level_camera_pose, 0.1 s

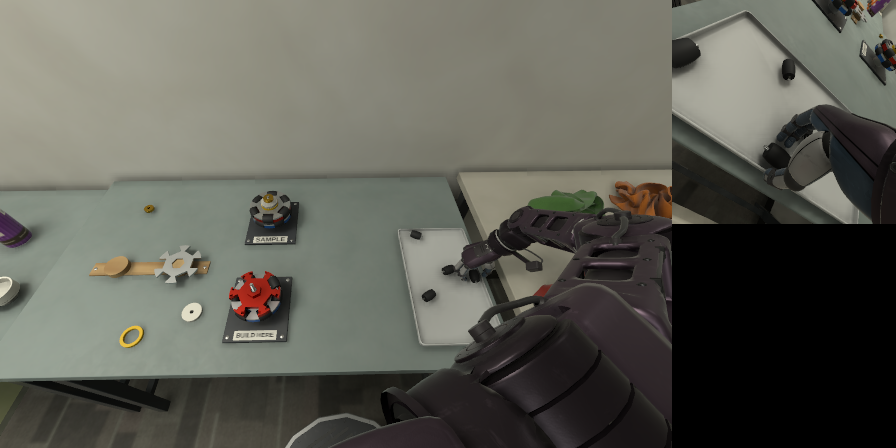R 364 667 381, 25 97 -1, -97 25 4, 37, tips 13 15 104, 20 64 105, 5 64 105, -8 33 55, -18 33 50. Base. Head -31 50. Camera 689, 0 77 64, 100 0 0
R591667345525597499403525504037t500500500i500500500m500500500r500500500l500500500 B500500500 E500500

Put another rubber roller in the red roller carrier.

R591667345526597499403526504031t500505500i500495500m500495500
